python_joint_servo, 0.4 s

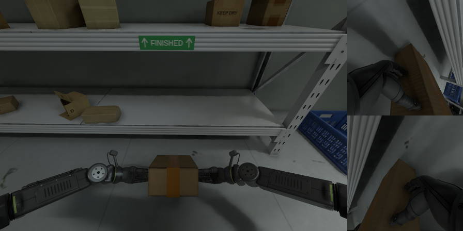R joints 58 59 -95 103 130 -17 71, 465 -103 170, 1 100 -1, 48 -2 -87, 75, tips 13 -4 104, 18 83 105, 3 85 105, -10 83 102, -23 82 89. L joints 45 59 -77 103 114 -23 81, 466 106 170, 1 -100 -2, -49 -2 87, 75, tips 14 4 104, 18 -83 105, 4 -84 106, -11 -83 102, -23 -82 89. Torso joints 33. Base. Head 0 37. Camera 139 0 717, 80 0 -60, 0 -100 0
right.servo_j([1.018, 1.031, -1.659, 1.803, 2.264, -0.289, 1.235])
right.gripper.move(0.075)
right.move_thumb(0.013, -0.004, 0.104)
right.move_index(0.018, 0.083, 0.105)
right.move_middle(0.003, 0.085, 0.105)
right.move_ring(-0.010, 0.083, 0.102)
right.move_little(-0.023, 0.082, 0.089)
left.servo_j([0.778, 1.028, -1.345, 1.799, 1.993, -0.410, 1.413])
left.gripper.move(0.075)
left.move_thumb(0.014, 0.004, 0.104)
left.move_index(0.018, -0.083, 0.105)
left.move_middle(0.004, -0.084, 0.106)
left.move_ring(-0.011, -0.083, 0.102)
left.move_little(-0.023, -0.082, 0.089)
torso.move(0.033)
base.move(0.000, 0.000, 0.000)
head.move(0.001, 0.640)

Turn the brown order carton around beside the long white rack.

right.servo_j([1.179, 0.998, -1.781, 1.793, 2.249, -0.378, 1.464])
right.gripper.move(0.073)
right.move_thumb(0.016, -0.005, 0.104)
right.move_index(0.018, 0.083, 0.106)
right.move_middle(0.004, 0.078, 0.107)
right.move_little(-0.024, 0.083, 0.088)
left.servo_j([0.892, 1.005, -1.399, 1.781, 1.980, -0.538, 1.626])
left.gripper.move(0.060)
left.move_thumb(0.016, 0.001, 0.105)
left.move_middle(0.004, -0.079, 0.107)
